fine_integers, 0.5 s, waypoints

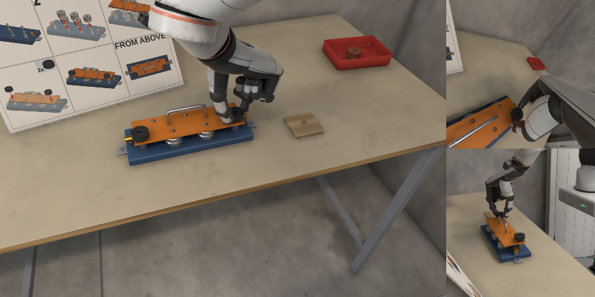R 621 142 75, 0 0 -100, 44 -90 0, 16, tips 22 42 176, 22 94 178, 9 64 89, -15 61 80, -31 59 72. Camera 139 359 507, 65 -25 -72, -36 -93 0
62120,14224,7539,-30592,-7006,-29,1587,2190,4179,17606,2192,9369,17800,940,6424,8894,-1472,6107,7954,-3105,5932,7243

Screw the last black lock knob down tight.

62093,14271,7519,-31428,-1407,45,60,2211,4995,17408,2296,8422,17581,941,6433,8897,-1510,6161,7910,-3033,5922,7243
